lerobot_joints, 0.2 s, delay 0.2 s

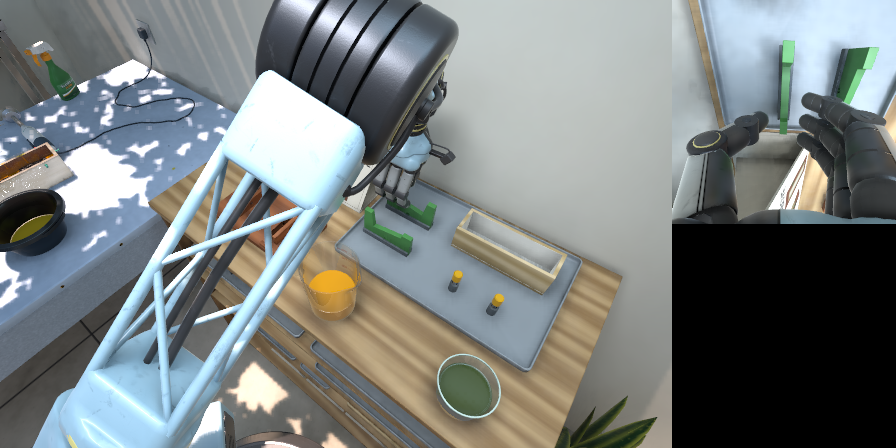R joints 64 47 26 85 -23 54 -157, 581 -559 94, 0 0 -100, -59 81 0, 40, tips 0 -33 176, 30 30 178, 0 30 178, -30 30 178. Torso joints 516. Base. Camera -10 -265 756, 62 -13 -78, -25 -97 -4
{"j1.pos": 63.7, "j2.pos": 46.7, "j3.pos": 26.2, "j4.pos": 84.8, "j5.pos": -23.2, "j6.pos": 54.0, "j7.pos": -157.3, "grip.pos": 26, "thumb_x.pos": 0.0, "thumb_y.pos": -32.7, "thumb_z.pos": 175.6, "index_x.pos": 30.3, "index_y.pos": 30.3, "index_z.pos": 177.8, "middle_x.pos": 0.0, "middle_y.pos": 30.3, "middle_z.pos": 177.8, "ring_x.pos": -30.3, "ring_y.pos": 30.3, "ring_z.pos": 177.8, "t1.pos": 516.1, "forward.pos": 0.0, "left.pos": 0.0, "turn_left.pos": 0.0}

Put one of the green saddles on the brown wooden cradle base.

{"j1.pos": 63.0, "j2.pos": 48.5, "j3.pos": 25.1, "j4.pos": 85.6, "j5.pos": -24.4, "j6.pos": 51.1, "j7.pos": -156.3, "grip.pos": 21, "thumb_x.pos": 0.0, "thumb_y.pos": -27.2, "thumb_z.pos": 174.3, "index_x.pos": 30.3, "index_y.pos": 27.4, "index_z.pos": 177.8, "middle_x.pos": 0.0, "middle_y.pos": 27.5, "middle_z.pos": 177.8, "ring_x.pos": -30.3, "ring_y.pos": 27.5, "ring_z.pos": 177.8, "t1.pos": 516.2, "forward.pos": 0.2, "left.pos": 0.0, "turn_left.pos": 0.0}
